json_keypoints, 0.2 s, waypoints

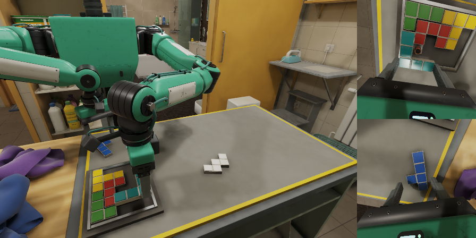R 433 -34 64, 0 0 -100, 44 -90 0, 68. L 699 71 81, 0 0 -100, -100 -4 0, 82. Camera 1032 50 427, -83 29 -48, 33 95 1
{"right": {"points": [432.9, -34.1, 183.7, 413.4, 5.2, 63.7, 452.0, -73.8, 63.7]}, "left": {"points": [699.7, 71.2, 201.3, 648.4, 68.7, 81.4, 750.5, 72.7, 81.2]}}

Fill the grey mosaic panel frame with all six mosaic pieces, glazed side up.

{"right": {"points": [432.9, -34.3, 183.7, 413.4, 5.1, 63.6, 452.1, -74.0, 63.7]}, "left": {"points": [700.4, 72.0, 199.2, 654.1, 69.7, 79.3, 746.3, 73.4, 79.2]}}
